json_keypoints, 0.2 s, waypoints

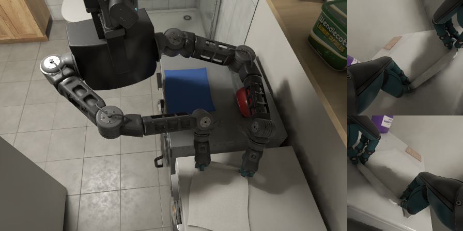R 516 219 867, 4 -1 -100, 95 -32 4, 0, tips 15 41 122, 21 53 126, 4 54 124, -12 49 122. L 603 367 867, 5 -3 -100, -78 63 -5, 0, tips 18 -37 125, 22 -51 126, 8 -49 124, -12 -47 122. Base. Camera 836 -49 1873, -50 20 -84, 35 94 1
{"right": {"points": [510.7, 220.6, 987.2, 506.0, 222.3, 866.8, 525.0, 215.9, 867.7], "thumb": [14.9, 40.6, 122.2], "index": [21.4, 53.5, 126.4], "middle": [4.4, 54.1, 124.0], "ring": [-12.4, 48.9, 121.8]}, "left": {"points": [597.5, 370.2, 987.2, 595.3, 373.3, 866.8, 610.8, 360.7, 867.9], "thumb": [17.6, -36.6, 124.7], "index": [22.3, -51.2, 126.0], "middle": [7.9, -49.4, 124.3], "ring": [-12.4, -46.8, 121.9]}, "base": [0.0, 0.0, 0.000]}

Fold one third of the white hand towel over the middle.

{"right": {"points": [487.8, 230.4, 986.1, 481.2, 232.6, 865.8, 500.1, 226.2, 866.3], "thumb": [21.0, 78.0, 99.8], "index": [18.4, 23.2, 110.6], "middle": [4.7, 43.7, 118.5], "ring": [-12.4, 47.4, 121.7]}, "left": {"points": [575.9, 380.8, 987.2, 571.5, 384.7, 866.9, 587.0, 372.1, 867.6], "thumb": [21.7, -81.8, 97.4], "index": [17.1, -22.3, 109.9], "middle": [5.2, -39.3, 118.0], "ring": [-12.4, -47.5, 121.9]}, "base": [0.1, 0.0, 0.000]}
